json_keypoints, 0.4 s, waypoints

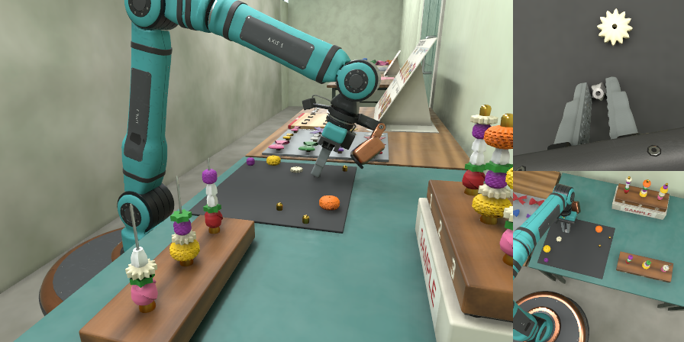R 598 -160 24, -37 6 -93, 16 99 0, 16. Camera 583 -982 301, -15 93 -32, 99 15 -4
{"arm": {"points": [643.2, -166.7, 135.4, 595.5, -177.7, 24.4, 601.2, -142.0, 24.3]}}

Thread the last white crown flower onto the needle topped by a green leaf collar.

{"arm": {"points": [642.4, -167.4, 160.7, 595.7, -176.2, 49.3, 601.0, -143.5, 49.4]}}
